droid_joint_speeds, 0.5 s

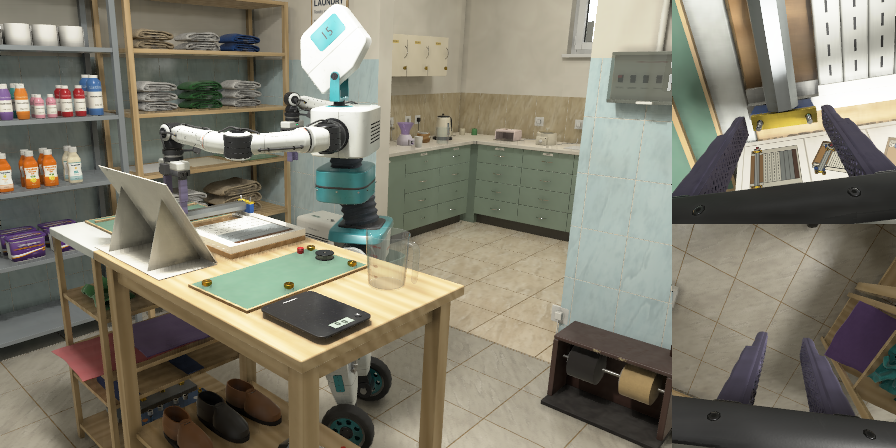R joints 99 76 -83 116 -81 103 -128, 378 -361 177, 0 -1 -100, 19 98 0, 38. L joints 88 51 -84 75 88 -94 83, 544 366 104, 0 0 -100, -86 51 0, 84. Torso joints 404. Base. Camera -470 2057 572, 25 -93 -26, -97 -26 1

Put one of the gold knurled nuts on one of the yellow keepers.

[0.00, 0.00, 0.00, 0.00, 0.00, 0.01, 0.00, 0.70, 0.17, 0.09, 0.02, 0.63, 0.15, -0.16, 0.46, 0.66, -0.002, 0.000, 0.000, 0.000]
